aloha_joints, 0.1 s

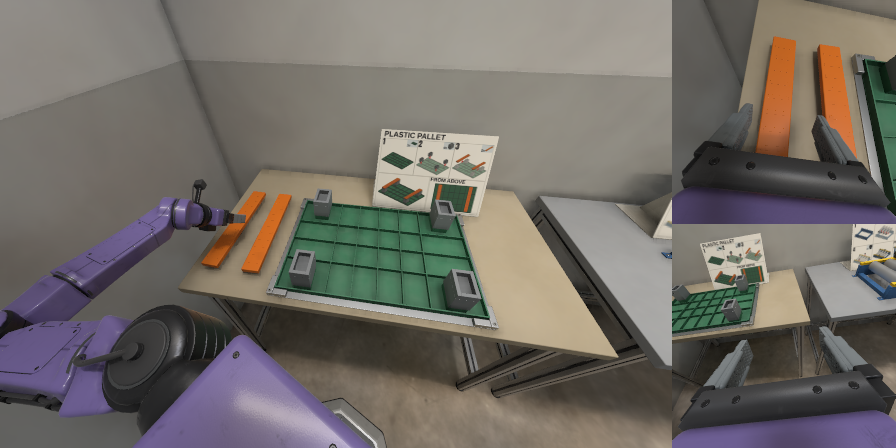R joints 169 11 -80 132 103 -103 61, 300 -473 257, 84 37 -39, 43 -90 5, 94. L joints 103 128 70 111 62 46 -4, 369 659 88, 66 24 -71, 35 -94 1, 84. Torso joints 758. Base. Head 34 46. Camera 117 46 622, 58 39 -72, 56 -83 0
[1.802, 2.242, 1.226, 1.935, 1.081, 0.801, -0.071, 0.89, 2.957, 0.197, -1.401, 2.303, 1.795, -1.805, 1.067, 1.00, 0.758, 0.000, 0.000, 0.000, 0.599, 0.800]

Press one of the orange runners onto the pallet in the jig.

[1.812, 2.227, 1.194, 1.911, 1.022, 0.781, 0.002, 0.89, 2.957, 0.198, -1.401, 2.302, 1.795, -1.805, 1.067, 1.00, 0.758, 0.000, 0.000, 0.000, 0.598, 0.800]
